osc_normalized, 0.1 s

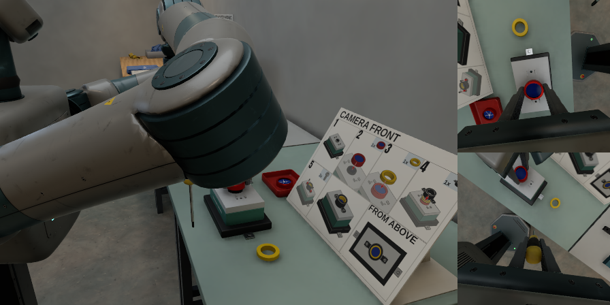R 397 -44 238, 0 0 -100, 68 -74 0, 29. L 496 156 102, 0 0 -100, -97 -26 0, 51. Base. Camera 449 -659 511, 3 93 -37, 100 -4 -1

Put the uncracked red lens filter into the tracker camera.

[0.000, 0.000, 0.000, 0.000, 0.000, 0.000, 0.69, -0.001, 0.001, -0.016, 0.000, 0.000, 0.000, 0.36, 0.000, 0.000, 0.000]
